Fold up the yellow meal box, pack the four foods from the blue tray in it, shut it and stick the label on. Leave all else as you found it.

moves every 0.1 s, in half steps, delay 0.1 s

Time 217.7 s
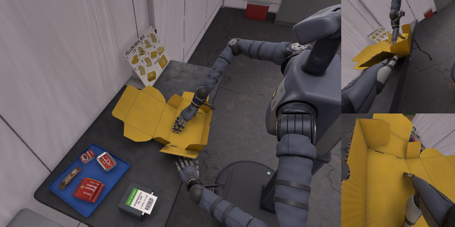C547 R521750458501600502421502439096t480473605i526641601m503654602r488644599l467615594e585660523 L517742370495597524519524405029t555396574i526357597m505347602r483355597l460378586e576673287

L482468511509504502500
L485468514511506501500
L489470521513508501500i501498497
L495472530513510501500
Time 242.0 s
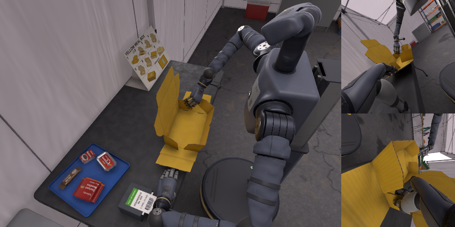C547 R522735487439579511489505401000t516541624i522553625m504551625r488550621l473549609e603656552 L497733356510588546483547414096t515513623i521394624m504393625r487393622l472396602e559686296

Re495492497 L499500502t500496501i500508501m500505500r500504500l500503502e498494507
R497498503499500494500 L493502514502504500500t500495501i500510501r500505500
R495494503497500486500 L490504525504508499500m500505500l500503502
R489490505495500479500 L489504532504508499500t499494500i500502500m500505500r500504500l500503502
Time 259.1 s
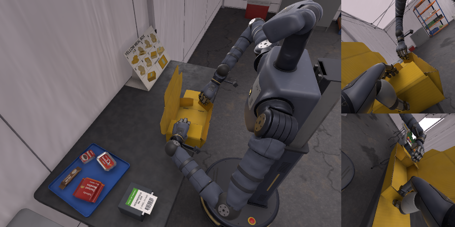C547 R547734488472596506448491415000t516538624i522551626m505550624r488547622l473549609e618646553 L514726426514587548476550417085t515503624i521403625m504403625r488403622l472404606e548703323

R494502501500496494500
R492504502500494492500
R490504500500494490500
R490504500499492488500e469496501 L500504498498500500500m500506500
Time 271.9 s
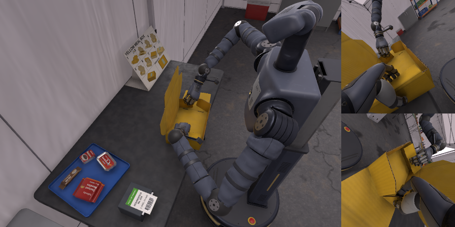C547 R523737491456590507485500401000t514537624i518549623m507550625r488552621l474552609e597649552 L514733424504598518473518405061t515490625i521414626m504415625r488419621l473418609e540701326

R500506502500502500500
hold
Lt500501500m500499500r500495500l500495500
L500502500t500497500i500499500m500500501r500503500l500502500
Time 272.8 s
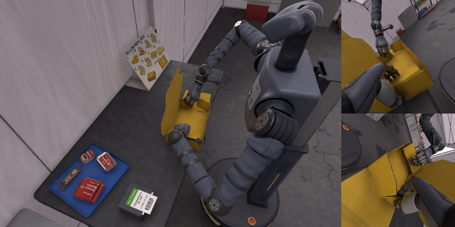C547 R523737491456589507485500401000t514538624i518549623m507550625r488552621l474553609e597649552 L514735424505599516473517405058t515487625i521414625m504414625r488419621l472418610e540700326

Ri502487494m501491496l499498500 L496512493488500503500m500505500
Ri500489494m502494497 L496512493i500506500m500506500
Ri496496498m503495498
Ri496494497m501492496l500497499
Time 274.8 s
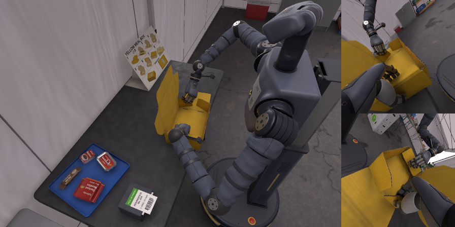C547 R522735493465594499496498400000t514539624i518550623m502551626r487552621l472552609e594649552 L513735423503599513473513405055t515484625i521414625m504413625r488418621l472419610e539700326

hold
R498500500500500500500
hold
hold
hold
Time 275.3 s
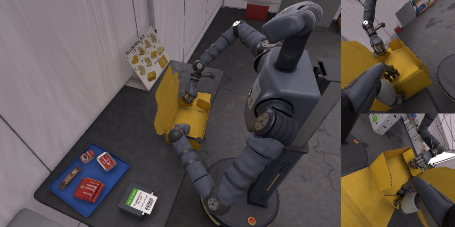C547 R522735493465594499497498400000t514539624i518551623m502551626r487552621l472551609e594649552 L513735423503599513473513405055t515484625i521414625m504413625r488418621l472419610e539700326

hold
Rt504515495i502492497m502495498r500499500l501499500
Rt501500500i500499500m500499500r500499500l500499500
Rt500499500i499502500m500501500r500501500l500502500
Rt500498500i498503500m499503500r500503500l501501499
Rt501498500i499504500m499504500r500504500l500503500
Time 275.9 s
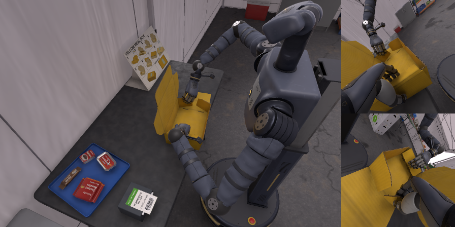C547 R522735493465594499497498400001t513536624i518552623m502552626r487553622l472552609e594649552 L513735423503599512473513405055t515484625i521415625m504414625r488418621l472419610e539700326

R500502498t501493500i500509501m499511500r500506500l500512500
Rt501485500i501517502m499519501r499516500l498519500
Rt501478500i502520502m500520500r500524500l500522501
Rt501482500i502521501m501515500r500518500l500519500
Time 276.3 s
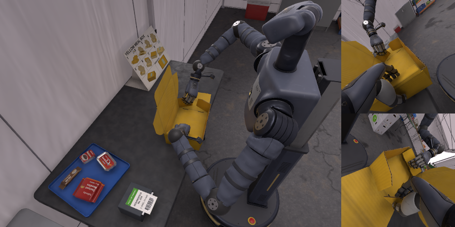C547 R522735493465594499496498400018t514529624i518561625m501563626r487560622l471563609e594649552 L513735423503599512473513405055t515484625i521415625m504414625r488419621l472419610e539700326

Ri502513500m503512499r501511500l502512500
Rr501506500l501508499
Ri501502500
Ri501501500
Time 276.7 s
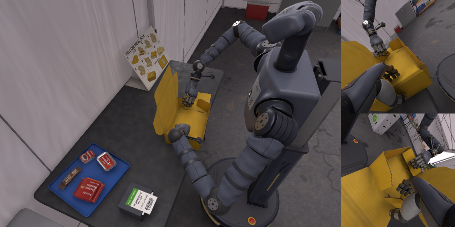C547 R522735493465594499496498400055t515512624i520581625m503582626r487581622l472584609e594649552 L513735423503599512473512405055t515484625i521415625m504414625r488419621l472419610e539700326

hold
hold
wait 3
R498500499500504498500
hold
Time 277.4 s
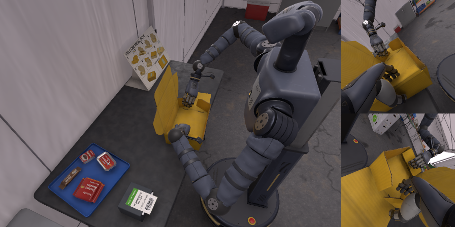C547 R522735493466594499495498400056t515511624i521582626m503583626r488582622l472585609e594649552 L513735423503599512473512405055t515484625i521415625m504414625r488419621l472419610e539700326

R498500499500502500500
R498500499
hold
L497512495
R498496499
R498488499e500488500 Le502492501
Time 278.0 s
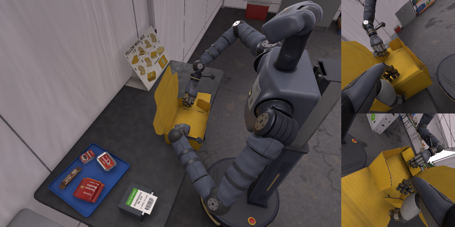C547 R521735493466594500494498400056t515511624i521582626m503583626r488582622l472585609e594649552 L513735423503599512473512405055t515484625i521415625m504414625r488419621l472419610e539700326

R498480499e500478500 L497514495e505484503
R500474500e500472500 Le507478504
R500470500e500468500 Le509476504
R498466500e500464500 Le510472506
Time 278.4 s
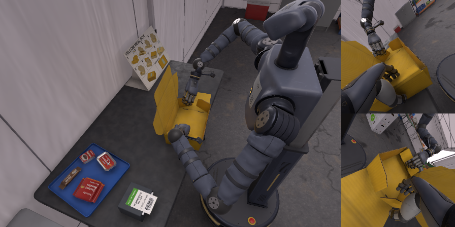C547 R521730493466594500494498400056t515511624i521582626m503583626r488582622l472585609e594643552 L513735423503599512473512405055t515484625i521415625m504414625r488419621l472419610e540696326

R498464499e498462500 Le510470506
R500464498e500462500 Lt500498499e510470508
R500464498e500464500 Le508472508
R498466500e500466500 L497512495e508474508
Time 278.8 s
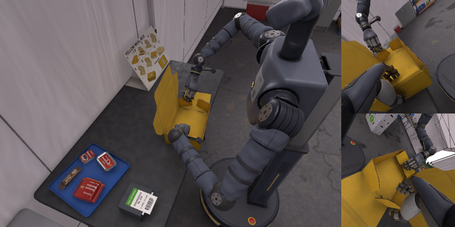C547 R521722493466594500494498400056t515511624i521582626m503583626r488582622l472585609e594635552 L513735423503599512473512405055t515484624i521415625m504414625r488419621l472419610e542689327

R498470500e500470500 Li500504500e506478507
R498476499e500476500 L497510495e503482505
R498484499e500484500 Lr500501500e503488505
R498492499e500490500
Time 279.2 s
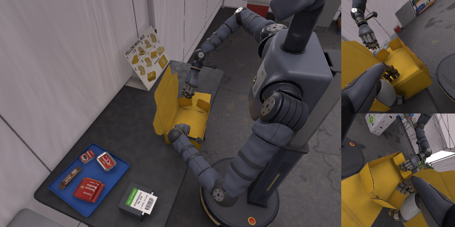C547 R521716493466594500494498400056t515511624i521582626m503583626r488582622l472585609e594630552 L513735423503599512473512405055t515484624i521415625m504414625r488419621l472419610e543686328

hold
hold
R500500500500502500500 Lm500504500
R500500498498508499500 Lr500501500
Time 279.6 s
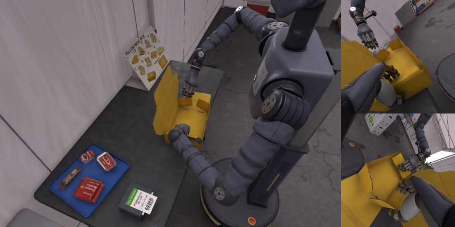C547 R521715493466594500494497400056t515511624i521582626m503583626r488582622l472585609e594629552 L513735423503599512473512405054t515485624i521416625m504415625r488419621l472419610e544684329

R501500496496514499500
R505502495496520499500
R509504494495528497500
R508504492495532497500
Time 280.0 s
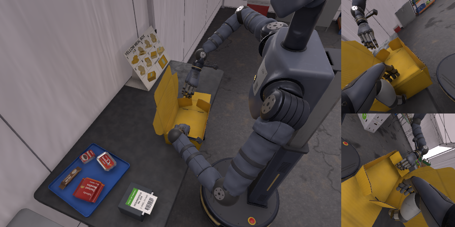C547 R522715492467594501481495402056t515511624i521582626m503583626r488582622l472585609e596628552 L513735423503599512473512405054t515485624i521416625m504415625r488419621l472419610e544684329

R508504492495534497500
R508504490493534498500e511502501
R509502487493532498500e525522502
R510504489493532496500e537536501
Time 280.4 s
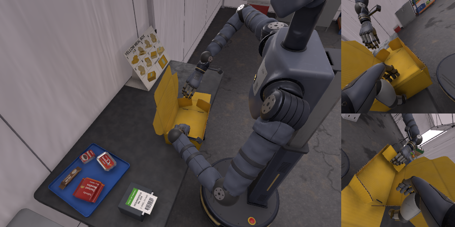C547 R524716490469595505460492409056t515511624i521582626m503583626r488582622l472585609e597627552 L513735423503599512473512405054t515485624i521416625m504415625r488419621l472419610e544685329

R508504492493536496500
R508504492493536498500
R506502492494536500500
R506502492493536498500
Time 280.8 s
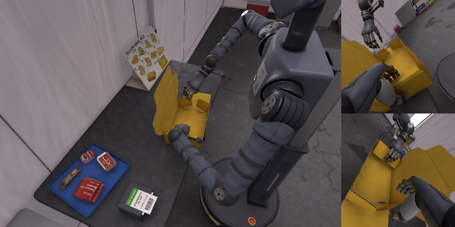C547 R527717488473596507438488422056t515511624i521582626m503583626r488582622l472585609e605636552 L513735422503599512473512405054t515485624i521416625m504415625r488420621l472419610e544685328

R508502492493536498500
R508504490493536498500
R508504490493536498500
R508504490493536498500
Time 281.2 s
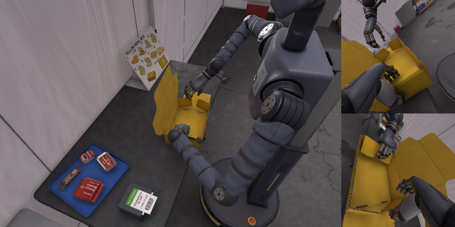C547 R529717486477597509419486443056t515511624i521582626m503583626r488582622l472585609e609642551 L513735422503599512473512405054t515485624i521416625m504415625r488420621l472419610e544685328

R508504490493536498500
R508502492493536498500
R508502492493536498500
R508504492493536498500
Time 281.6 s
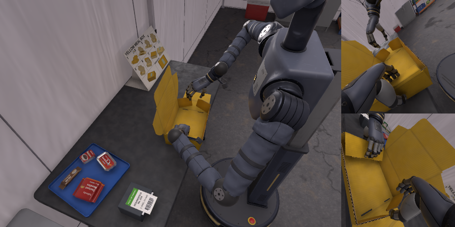C547 R531718485481598509407485468056t515511624i521582626m503583626r488582622l472585609e609648549 L513735422503599512473512405054t515485624i521416625m504415625r488420621l472419610e544685328

R508504492495536497500
R508504492495536495500e486532485
R508504492493534496500
R508504490493534498500
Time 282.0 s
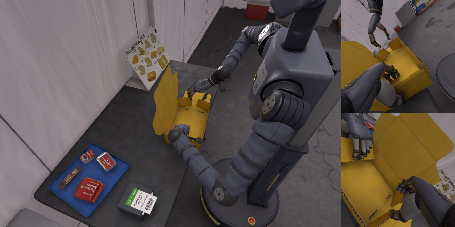C547 R533719483486599509401486496056t515511624i521582626m503583626r488582622l472585609e608655545 L513735422503599512473512405054t515485624i521416625m504415625r488420621l472419610e544685328

R510506489495536497500
R510504491495536497500
R508504492493534496500
R508506492493534496500
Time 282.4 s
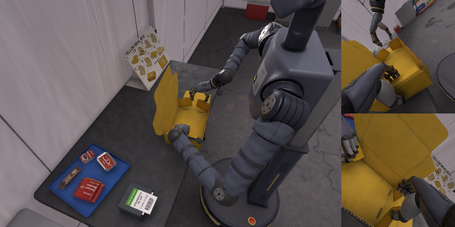C547 R536720480490599506404489526056t515511624i521582626m503583626r488582622l472585609e606665540 L513735422503599512473512405054t515485624i521416625m504415625r488420621l472419610e544685328

R506504492495532497500
R507504494497526497500e489526480
R505504495498520499500
R501502498498512499500 Lt501498500
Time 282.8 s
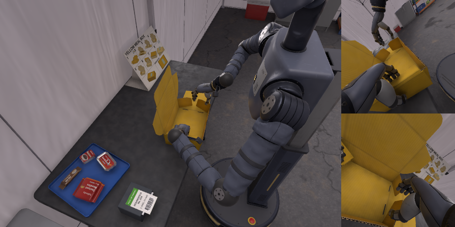C547 R537721479493600504411492545056t515511624i521582626m503583626r488582622l472585609e604670536 L513735422503599512473512405054t515485624i521416625m504415625r488420621l472419610e544685328

hold
hold
R500500498t500498500i500503500m501504500r500504500l501501500
Rt498487501i500507501m501514501r500514500l502508498
Rt497486500i500514499l500512496
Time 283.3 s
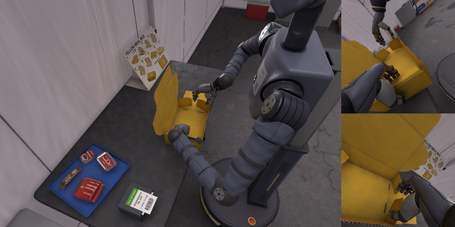C547 R538721479494600503414493550057t515511624i521583626m504583626r488583622l472585609e604672534 L513735423503599512473512405054t515485624i521416625m504415625r488420621l472419610e544685328

Rt496480498i501514499m500514500r499514499l498511496
Rt497479494i502514497m500514498r498514497l495509496
Rt497480494i502513497m500514498r498513497l495509496
Rt498484493i502513496m500514497r498513496l496509495
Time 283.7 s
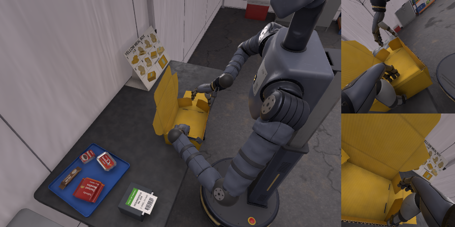C547 R538721479494600503414493550096t511486622i522601624m504604626r486604621l470599604e604672534 L513735423503599512473512405054t515485624i521416625m504415625r488420621l472419610e544685328

Ri501513495m500514496r499513495l497509495
Ri501513494m500514495r499513495l498507495
Ri501513494m500514495r499513494l498506495
Ri501512493m500513494r499512493l499504496
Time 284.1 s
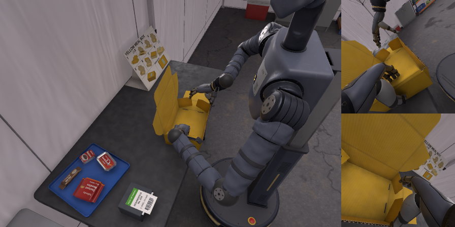C547 R538721479494600503414493550096t509474616i524615619m504619622r485618616l467609599e604672534 L513735423503599512473512405054t515485624i521416625m504415625r488420621l472419610e544685328

Ri501510493m500513493r499512492l498507494
Ri501507495m500512493r499512492l497508493
R498504500i501509493m500509495r499508494l497507493
R498508500i501508493m500506496r499506495l498505495 Lt500498500
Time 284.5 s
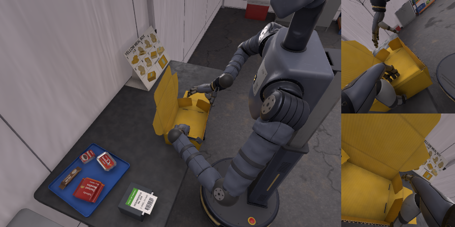C547 R538721479494600503414493550096t509474616i525630610m504638613r483636605l464619591e604672534 L513735423503599512473512405054t515485624i521416625m504415625r488420621l472419610e544685328

R500510498m500505497r499505495l499504495
R500510498i501506494m500505497r500504497
R500512500i501507493r500503498l499503496
R498512500i501506494m500504498r500502499l499503496
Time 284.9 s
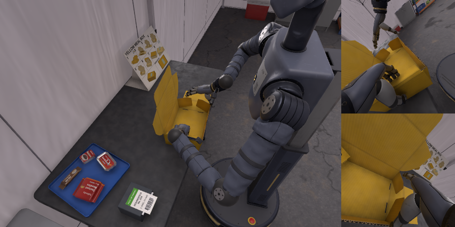C547 R538723478494600503414493550096t509473616i526638603m504644609r482641600l463622587e604672534 L513735423503599512473512405054t515485624i521416625m504415625r488420621l472419610e544685328

R498510500i500503496m500504498r500503498
R498510500i500502497m500504497r500502498
R498510499i500503496m500505496l500499501
R498510499m500504496r500502497
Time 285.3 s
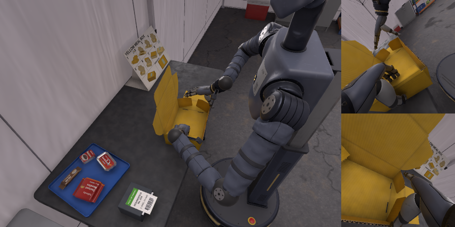C547 R538725479494600503414493550096t509473616i526642599m504649606r482645597l462625583e605673534 L513735423503599512473512405054t515485624i521416625m504415625r488420621l472419610e544685328

R500510500
R500510500r499504495
R498510500r499504495
R498510499r499504495 Lr500501500
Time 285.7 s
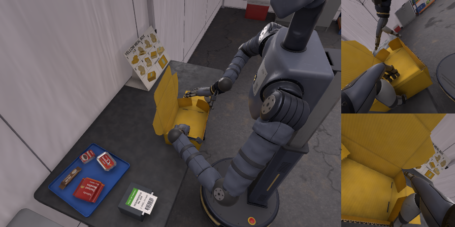C547 R538727479494600503414493550096t509473616i527645596m504653602r482645598l462624585e605673533 L513735423503599512473512405054t515485624i521416625m504415625r488420621l472419610e544685328

R500510498r500503496
R500510498r500500499
R500510500r500499501
R498512500t499499499r500497503
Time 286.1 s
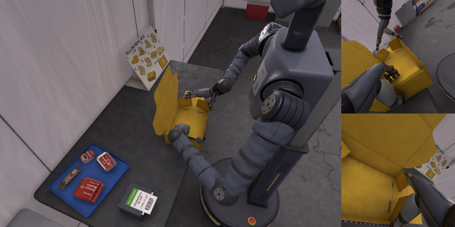C547 R538730478494600503414493550096t509473616i527645596m504653602r482647595l462624585e605674533 L513735423503599512473512405054t515485624i521416625m504415625r488420621l472419610e544685329

R498512500t498499499
R498500500t497500500 L498500500500500500500
Rt495503501
Rt493503500
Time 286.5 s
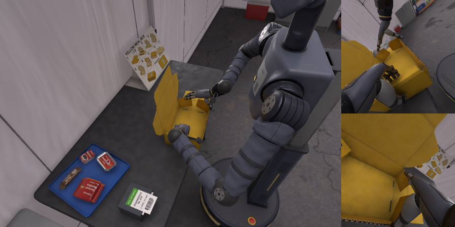C547 R538730478495600503414494550096t507475617i527645595m504653602r482645597l462624585e606674533 L513735423503599512473512405054t515486624i521416625m504416625r488420621l472419610e544685328

Rt493499497 Lt500494500i500505500m500504500l500503500
R500500500 L500502500
Rt501498499
Rt505496499
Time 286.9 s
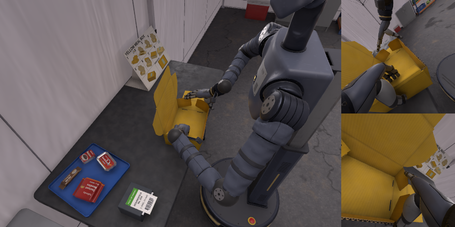C547 R538730478494600503414493550096t500474614i527645595m504653602r482645597l462624585e606674533 L513735423503599512473512405053t515485624i521417625m504417626r488420621l472421610e544685328

R500506500
R502512500t502498499
R502514500t501502501
R500512500t498503502
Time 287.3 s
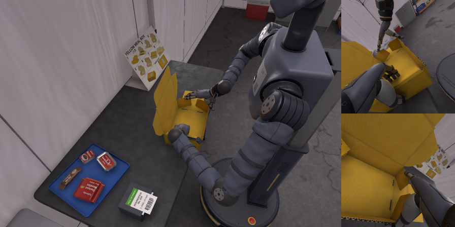C547 R538732478494600503414493550096t504470613i527645595m504654601r482645597l462624585e606675532 L513735423503599512473512405053t515485624i521417625m504417626r488420621l472422610e544685328

R500510500t501503503m501498502
Rt501503502m501496504
R498506500t497502500m502494506
Rt496500498m501493508
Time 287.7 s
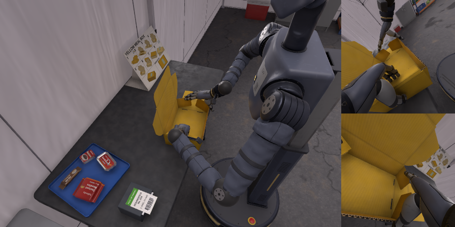C547 R538732478494600503414493550096t503476616i527645595m505655600r482645597l462624585e606675532 L513735422502599512473512405053t515485624i521417625m504417626r488420621l472422610e544685329

R500506502t500499499m501493508
R504506501500500500500
R506508500
R508510498t490504500m498502498
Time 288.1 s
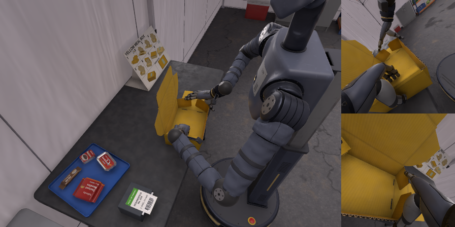C547 R538732478493600504414492550096t502472613i527645595m505652603r482645597l462624585e607675532 L513735422503599512473512405053t515485624i521418625m504417626r488420621l472422610e544685328

R508508498t489502498m497503496
R508508498t490503498m497503496
R508506498t499501500m498500499
R508506498t503501502m499497504
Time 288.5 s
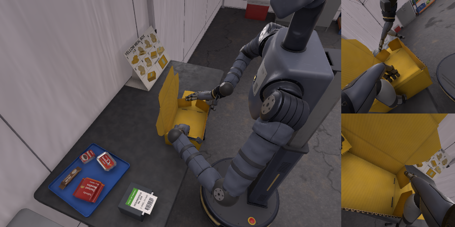C547 R540734478493600504414492550096t492475612i527645595m503656598r482645597l462624585e608675532 L513735423503599512473512405052t515485624i521418625m504417626r488420621l472422610e544685328

R508506498t504500502m501494508
R506506499m502495507
Rm503493509
Rm504490511
